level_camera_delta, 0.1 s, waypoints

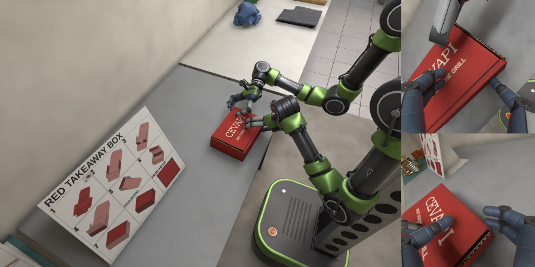R 140 779 784, -72 52 -46, -35 30 89, 48, tips 0 -33 130, 12 32 131, -12 33 131. L 232 785 697, -50 77 39, 86 48 16, 80, tips 0 48 146, 12 -48 146, -12 -50 146. Base. Camera 847, 0 76 65, 100 0 0

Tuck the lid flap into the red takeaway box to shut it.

R501500499500501499486t500501500i500500499m500491497 L495511502500503493487t500499500i500500500m500502500 B500500500
